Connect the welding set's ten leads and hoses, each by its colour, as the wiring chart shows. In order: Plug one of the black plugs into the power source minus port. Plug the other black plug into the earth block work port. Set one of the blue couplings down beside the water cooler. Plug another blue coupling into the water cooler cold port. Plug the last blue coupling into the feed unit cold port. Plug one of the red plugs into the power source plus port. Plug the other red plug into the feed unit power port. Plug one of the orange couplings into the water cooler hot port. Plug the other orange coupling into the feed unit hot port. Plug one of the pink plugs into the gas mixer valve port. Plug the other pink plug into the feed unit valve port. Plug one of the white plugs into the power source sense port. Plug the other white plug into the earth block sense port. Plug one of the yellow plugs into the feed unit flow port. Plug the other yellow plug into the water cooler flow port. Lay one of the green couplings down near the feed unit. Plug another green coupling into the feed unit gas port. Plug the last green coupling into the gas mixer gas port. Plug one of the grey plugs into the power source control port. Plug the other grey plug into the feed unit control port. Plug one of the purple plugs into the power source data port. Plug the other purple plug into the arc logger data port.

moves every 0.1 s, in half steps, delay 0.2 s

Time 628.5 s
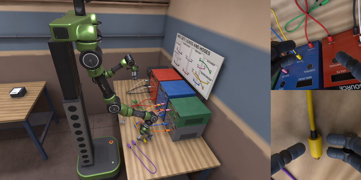C534 R531762444507599485590500544029t500476629i512523631m488523631e468665448 L512679572526596491532500595060t500539637i512462638m488462638e417669552

R498504500
R498504500
R498504500
R500504500
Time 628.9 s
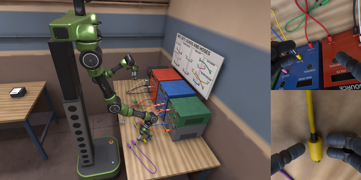C534 R531763445507599485590500544029t500476629i512523631m488523631e468665448 L512679572526596491532500595060t500539637i512462638m488462638e417669552

hold
R500504500
R498498500t500500501i500500501
hold
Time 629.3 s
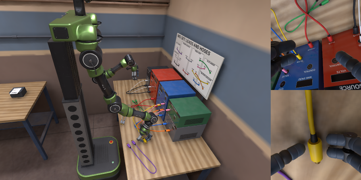C534 R531763445507599485590500544029t500476629i512522630m488523631e469665448 L512679572526596491532500595060t500539637i512462638m488462638e417669552

hold
hold
hold
hold
R500502498t500502499i500499500m500499500
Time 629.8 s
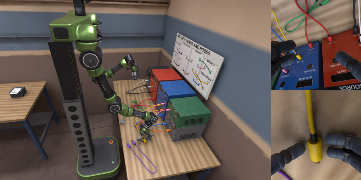C534 R531763445507599485590500544029t500477630i512522631m488523631e469665448 L512679572526596491532500595060t500539637i512462638m488462638e417669552

R500502496t500504498i500497499m500497499
Rt500505498i500496499
R500502496t500505498m500496499
Rt500505498i500496499m500496499
R498498500t500505498i500496499m500496499
Rt500504499i500496499m500496499
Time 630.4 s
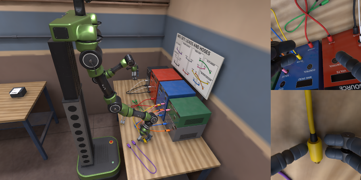C534 R531763444507599485590500544020t500482627i512519629m488519630e469665448 L512679572526596491532500595060t500539637i512462638m488462638e417669552

Rm500496499
Rt500503500i500497500
Rt500504499i500497500m500496499
Rm500497499
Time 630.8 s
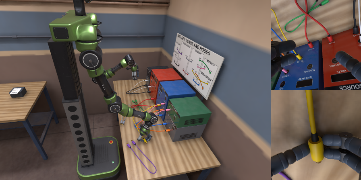C534 R531763444507599485590500544016t500484627i512517629m488517629e469665448 L512679572526596491532500595060t500539637i512462638m488462638e417669552

R500494500500498500500t500503499
R500488500498496498500i500497499
R500474502496490498500
R500458504494486496500
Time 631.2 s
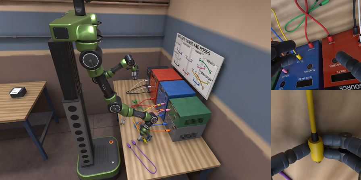C534 R531763444507599485590500544016t500484628i512517630m488517630e469665448 L512679572526596491532500595060t500539637i512462638m488462638e417669552

R502446506494480494500
R504440504492476492500
R506440504492472492500
R508440504492470492500
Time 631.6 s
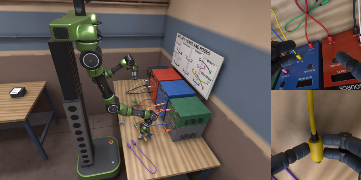C534 R532757445511598483586499552016t500484628i512516630m488517630e462666448 L512679572526596491532500595060t500539637i512462638m488462638e417669552

R508442504494468492500
R510444504494468490500i500496499
R508446504494468490500
R508444504496470490500
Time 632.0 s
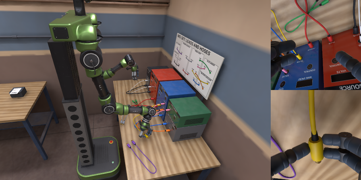C534 R533747445518597482576498565016t500484628i512517630m488517630e455668448 L512679572526596491532500595060t500539637i512462638m488462638e417669552

R508444504496470490500
R510444504496470490500
R510444504496470490500
R510444504498470490500
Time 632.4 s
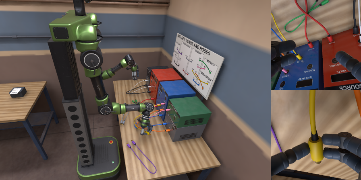C534 R535739446526595483563496577015t500484628i512516630m488517630e449669446 L512679572526596491532500595060t500539637i512462638m488462638e417669552

R510444504498468490500
R510446504498468490500
R516452503498468492500
R522458503500468494500
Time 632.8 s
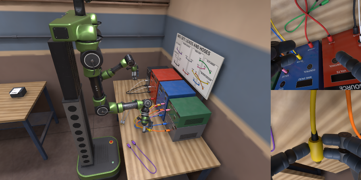C534 R537730447534593487549495587015t500484628i512516630m488517630e444669445 L512679572526596491532500595060t500539637i512462638m488462638e417669552

R530468503500468498500
R540476502500468502500
R548486504498468506500
R554494501496468508500
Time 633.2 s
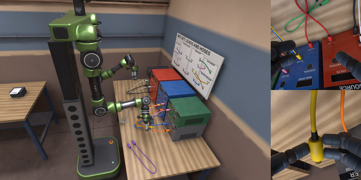C534 R541724448538592493533494594015t500484628i512516630m488517630e444669445 L512679572526596491532500595060t500539637i512462638m488462638e417669552

R556500501496470510500
R558504501496470510500
R560504503496470510500t500504498i500496497m500497500
R562508503496470510500
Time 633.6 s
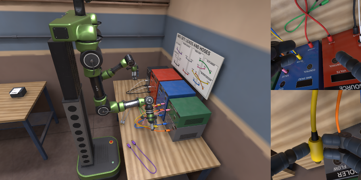C534 R550723448534594498516496599015t500484628i512516630m488517630e451668446 L512679572526596491532500595060t500539637i512462638m488462638e417669552

R566512505497470512500
R572520507497470512500t500505498
R576528508497472512500i500495498m500496499
R577536510496476510500t500506497i500494497
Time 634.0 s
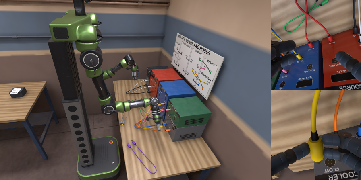C534 R560725449528596501500499600015t500484628i512516630m488517630e462666448 L512679572526596491532500595060t500539637i512462638m488462638e417669552

R571538511498480508500
R563538509498482508500t500506497m500495498
R548530508500486506500
R534522504500490504500
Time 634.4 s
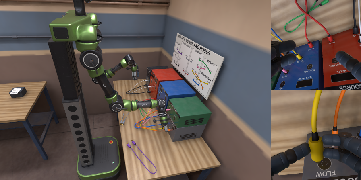C534 R573731451521598503486500599015t500485628i512516630m488517631e476662451 L512679572526596491532500595060t500539637i512462638m488462638e417669552

R520512503
hold
Rt500504499i500495498m500497499
hold
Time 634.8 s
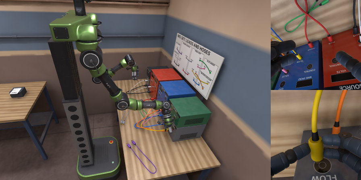C534 R578735452519598504481500598015t500485628i512516630m488516631e482659452 L512679572526596491532500595060t500539637i512462638m488462638e417669552

hold
Rt500504498
R500498502500498502500
R502498506498496504500
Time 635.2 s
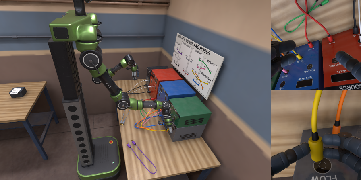C534 R579735452519598504481500598015t500484628i512516630m488516631e482659452 L512679572526596491532500595060t500539637i512462638m488462638e417669552

R506498510498494506500
R507498512498494506500
R506498510498496506500
hold
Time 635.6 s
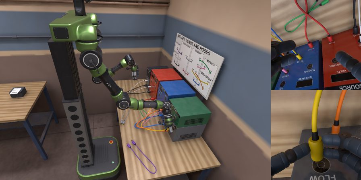C534 R580735453517599504479500598015t500484628i512516630m488516631e485658452 L512679572526596491532500595060t500539637i512462638m488462638e417669552

hold
hold
hold
hold
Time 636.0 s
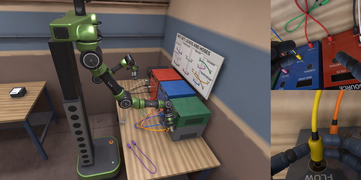C534 R580735454514599503478500597015t500484628i512516630m488516631e486657453 L512679572526596491532500595060t500539637i512462638m488462638e417669552

hold
R500498500t500506497i500494497m500496498
R500498500500498502500
R502496502i500493497m500495498
R500496502500500504500
R500496500
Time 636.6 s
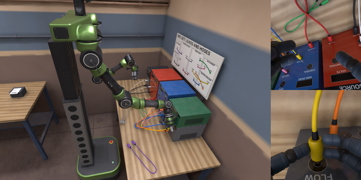C534 R581735454514599503477500597015t500485628i512516630m488516631e487656453 L512679572526596491532500595060t500539637i512462638m488462638e417669552

R500496500
R502498500
R502498500
R502498500
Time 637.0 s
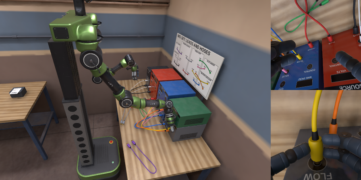C534 R581735454513599503478500597015t500484628i512516630m488516631e488656453 L512679572526596491532500595060t500539637i512462638m488462638e417669552

R502498500
R502498502
R504496502
hold
